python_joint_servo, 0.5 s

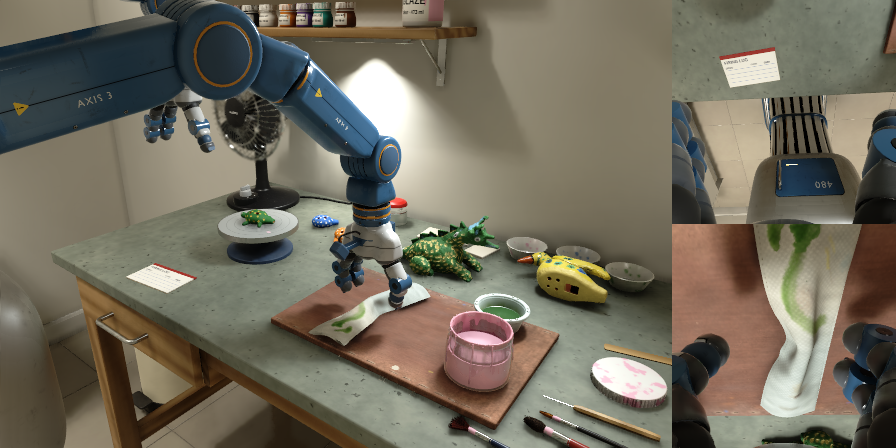R joints 9 66 -12 60 -14 50 -88, 600 -312 78, 0 -4 -100, 13 99 -4, 74, tips 0 -49 116, 15 48 117, -15 48 117. L joints -29 41 -16 86 -10 60 112, 514 51 298, 0 0 -100, 0 -100 0, 115, tips 0 72 116, 15 -71 117, -15 -71 117. Torso joints 253. Camera -23 -741 491, 72 59 -37, 63 -78 -1
right.servo_j([0.158, 1.149, -0.214, 1.044, -0.239, 0.879, -1.533])
right.gripper.move(0.074)
right.move_thumb(0.000, -0.049, 0.116)
right.move_index(0.015, 0.048, 0.117)
right.move_middle(-0.015, 0.048, 0.117)
left.servo_j([-0.506, 0.714, -0.278, 1.508, -0.179, 1.048, 1.953])
left.gripper.move(0.115)
left.move_thumb(0.000, 0.072, 0.116)
left.move_index(0.015, -0.071, 0.117)
left.move_middle(-0.015, -0.071, 0.117)
torso.move(0.253)

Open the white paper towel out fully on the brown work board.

right.servo_j([0.138, 1.039, -0.209, 1.286, -0.240, 0.755, -1.509])
left.servo_j([-0.506, 0.715, -0.278, 1.505, -0.179, 1.049, 1.953])
